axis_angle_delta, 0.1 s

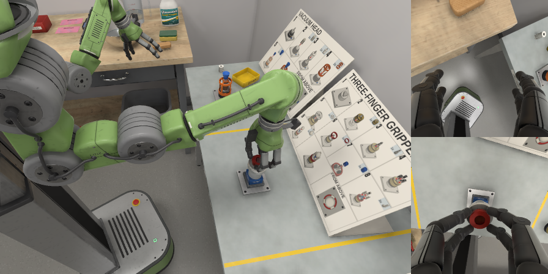R 500 -355 129, 0 0 -100, -26 -97 0, 27, tips 18 -22 146, 18 21 147, -18 21 146, -18 -19 146. L 458 353 138, 35 -3 -94, 59 -77 25, 126, tips 18 74 147, 18 -74 147, -18 -74 147, -18 74 147. Base. Camera 152 -595 690, 36 54 -76, 83 -56 0

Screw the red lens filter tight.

right position: 0.0 -0.1 -0.1; rotation: 0.00 0.04 -1.00 1.5; gripper: 1.9; thumb: 0.0 0.3 0.0; index: 0.0 -0.4 0.0; middle: 0.0 -0.4 0.0; ring: 0.0 -0.1 0.0
left position: 0.0 0.0 0.0
base: 0.0 0.0 0.0
